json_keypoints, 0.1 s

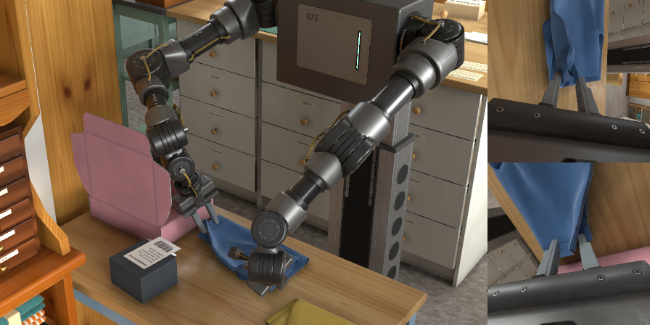R 443 -150 40, -31 18 -93, 91 -23 -34, 30. L 512 116 39, -63 -40 -67, -77 20 60, 26. Base. Camera 1644 979 1109, -67 -57 -47, -64 77 0
{"right": {"points": [479.9, -172.0, 152.1, 420.0, -144.7, 48.6, 465.9, -156.2, 31.3]}, "left": {"points": [586.6, 164.1, 119.1, 494.0, 120.0, 52.8, 529.2, 111.1, 25.2]}, "base": [0.0, 0.0, 0.000]}

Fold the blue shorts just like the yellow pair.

{"right": {"points": [479.8, -171.3, 152.9, 420.9, -144.2, 48.8, 466.9, -155.8, 31.9]}, "left": {"points": [586.3, 165.4, 120.2, 494.4, 120.7, 53.1, 530.0, 111.9, 25.9]}, "base": [0.1, 0.0, 0.000]}
